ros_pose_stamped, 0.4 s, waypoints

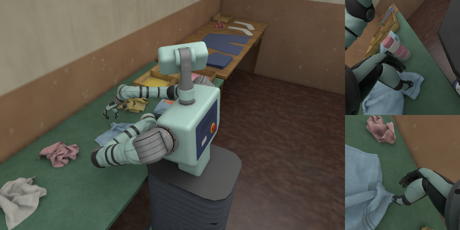R 595 -140 74, 0 0 -100, 84 54 0, 35, tips 13 15 104, 18 63 105, 3 63 105. L 265 -134 67, 0 0 -100, -25 97 0, 36, tips 13 -15 104, 18 -63 105, 3 -63 105. Base. Camera -297 767 1016, 37 -71 -60, -88 -47 2
right_pose: {position: {x: 0.5950, y: -0.1400, z: 0.0741}, orientation: {x: -0.477, y: -0.879, z: -0.001, w: 0.001}}
right_gripper: {position: 0.0351}
right_thumb: {thumb_x: 0.0129, thumb_y: 0.0153, thumb_z: 0.1044}
right_index: {index_x: 0.0177, index_y: 0.0631, index_z: 0.1050}
right_middle: {middle_x: 0.0031, middle_y: 0.0631, middle_z: 0.1049}
left_pose: {position: {x: 0.2650, y: -0.1340, z: 0.0673}, orientation: {x: 0.129, y: -0.992, z: 0.001, w: 0.000}}
left_gripper: {position: 0.0357}
left_thumb: {thumb_x: 0.0126, thumb_y: -0.0149, thumb_z: 0.1045}
left_index: {index_x: 0.0177, index_y: -0.0630, index_z: 0.1053}
left_middle: {middle_x: 0.0032, middle_y: -0.0633, middle_z: 0.1053}
base: {forward: 0.0000, left: 0.0000, turn_left: 0.000}

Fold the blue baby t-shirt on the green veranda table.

right_pose: {position: {x: 0.5951, y: -0.1404, z: 0.0772}, orientation: {x: -0.477, y: -0.879, z: 0.000, w: 0.001}}
right_gripper: {position: 0.0349}
right_thumb: {thumb_x: 0.0128, thumb_y: 0.0149, thumb_z: 0.1044}
right_index: {index_x: 0.0177, index_y: 0.0629, index_z: 0.1050}
right_middle: {middle_x: 0.0031, middle_y: 0.0634, middle_z: 0.1049}
left_pose: {position: {x: 0.2652, y: -0.1333, z: 0.0699}, orientation: {x: 0.129, y: -0.992, z: 0.001, w: 0.001}}
left_gripper: {position: 0.0356}
left_thumb: {thumb_x: 0.0126, thumb_y: -0.0150, thumb_z: 0.1045}
left_index: {index_x: 0.0174, index_y: -0.0637, index_z: 0.1057}
left_middle: {middle_x: 0.0032, middle_y: -0.0634, middle_z: 0.1053}
base: {forward: 0.0000, left: 0.0001, turn_left: 0.000}
